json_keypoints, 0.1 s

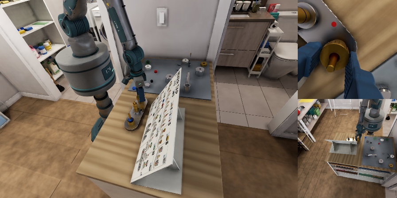R 451 -192 54, 0 0 -100, -50 86 0, 42. Base. Camera 694 -761 615, -23 68 -70, 97 24 -8
{"arm": {"points": [450.7, -192.0, 174.2, 466.3, -219.0, 54.2, 434.8, -165.1, 54.2]}, "base": [0.0, 0.0, 0.000]}

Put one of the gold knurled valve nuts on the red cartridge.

{"arm": {"points": [450.2, -191.9, 173.6, 464.3, -216.3, 53.6, 436.0, -167.8, 53.6]}}
